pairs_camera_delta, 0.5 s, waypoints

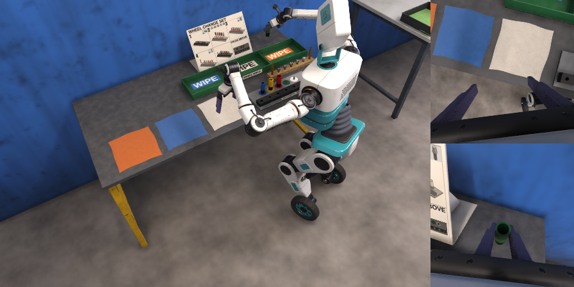R 367 -813 2398, -37 5 93, 79 -51 34, 31. L 61 -216 1827, -7 54 84, 64 -62 46, 128. Base. Camera 2264, -8 -65 -76

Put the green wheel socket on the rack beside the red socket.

R: position x=+13 y=+70 z=-131 rotation rx=-2.1 ry=-17.6 rz=-20.2 grip=-10 | L: position x=+0 y=+0 z=+0 | base forward=+0 left=+0 turn_left=+0.0
